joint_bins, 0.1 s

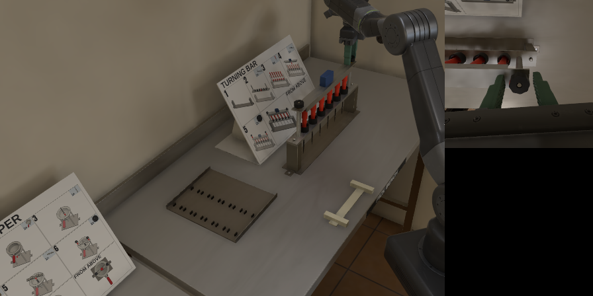R joints -6 51 34 0 95 139, 731 1 230, 0 0 -100, 72 -69 0, 42. Torso joints 405. Base. Camera -614 655 962, 80 -11 -59, -20 -98 -9

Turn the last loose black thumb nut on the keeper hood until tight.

128 127 122 128 134 128 97 128 128 128 128
